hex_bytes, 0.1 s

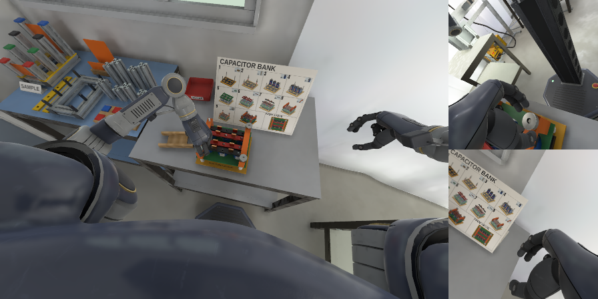R 389 377 230, -13 98 17, 11 -15 98, 40, tips 16 19 124, 24 74 126, 6 75 126, -10 40 66, -22 39 59. L -100 521 272, 0 100 0, -58 0 81, 40, tips 15 -19 124, 24 -74 125, 6 -74 126, -10 -41 65, -21 -39 59. Base. Head 12 63. Camera 661, 0 89 45, 100 0 0

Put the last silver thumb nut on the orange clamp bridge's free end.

80080080080080080095C80080080080080080080080080080080080080080080080480074980080080095B800800800800800800800800800800800800800800800800800800800800
